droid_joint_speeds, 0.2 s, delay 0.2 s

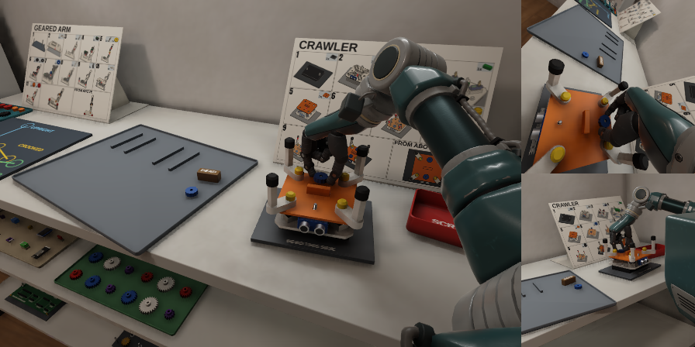R joints 86 25 -69 74 105 -79 -41, 593 19 79, 0 -1 -100, 2 100 -1, 13, tips 14 26 124, 15 65 125, 6 43 74, -10 40 66, -21 39 59. Torso joints 553. Camera 171 -230 377, 62 59 -53, 68 -73 -1

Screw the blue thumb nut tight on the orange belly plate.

[0.19, 0.16, -0.33, 0.70, -1.18, 0.22, 2.48, 1.00, 0.008, 0.049, -0.016, 0.010, -0.050, -0.015, 0.000, 0.000, 0.000, 0.000, 0.000, -0.005, 0.000, 0.000, -0.007, 0.000]
